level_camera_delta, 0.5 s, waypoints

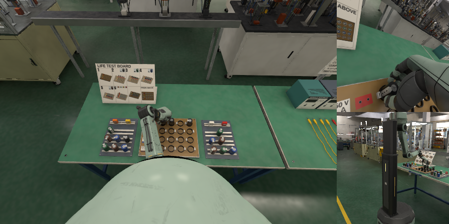R -38 863 535, 0 100 0, 73 0 69, 32, tips 19 29 148, 31 80 150, 7 79 150, -14 52 68. Base. Head 0 55. Camera 928, 0 82 57, 100 0 0

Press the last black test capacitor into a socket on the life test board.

R500500500500500500512t501495500i500507500m500508500r501497511 B500500500
